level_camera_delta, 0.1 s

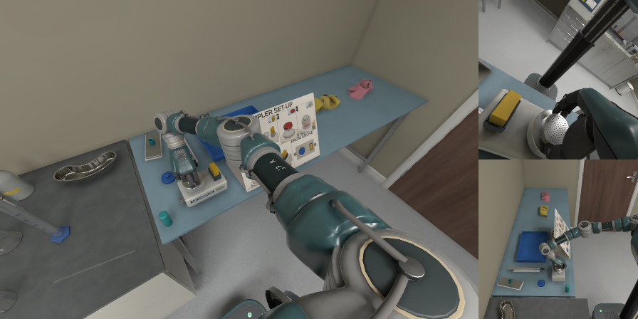R -176 601 423, 0 100 1, 41 1 -91, 46, tips 14 13 124, 24 73 125, 6 75 125, -10 40 63, -21 39 56. Base. Camera 1534, 0 76 65, 100 0 0

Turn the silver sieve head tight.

R501500502500556500485t504531493i498482496m499482495r500500499l500500498 B500500500
